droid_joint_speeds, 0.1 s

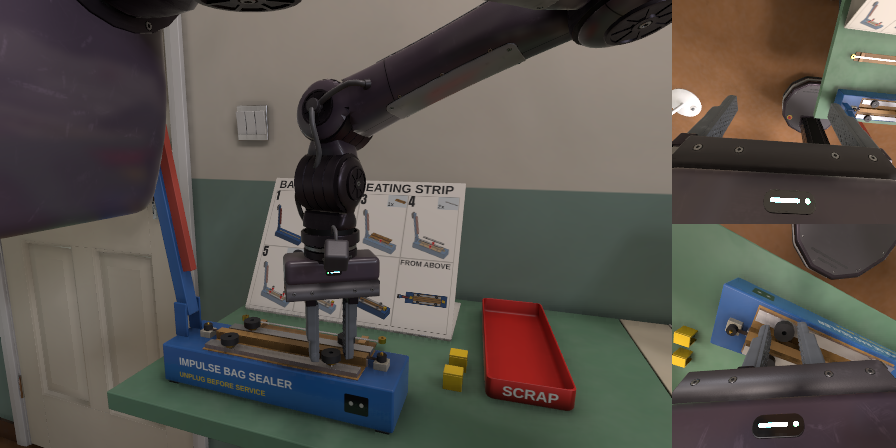R joints 94 49 -117 128 -69 -13 -43, 332 -175 90, 0 0 -100, -49 87 0, 32. L joints 139 44 -130 96 -85 32 131, 494 288 347, 0 0 -100, 0 -100 0, 110. Torso joints 770. Base. Camera -130 -349 341, 92 33 -18, 34 -94 0

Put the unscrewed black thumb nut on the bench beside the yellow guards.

[-0.03, -0.01, -0.07, -0.07, 0.10, -0.01, 1.92, 0.71, -0.03, 0.02, 0.00, 0.03, 0.04, -0.04, 0.03, 0.00, 0.021, 0.000, 0.000, 0.00]
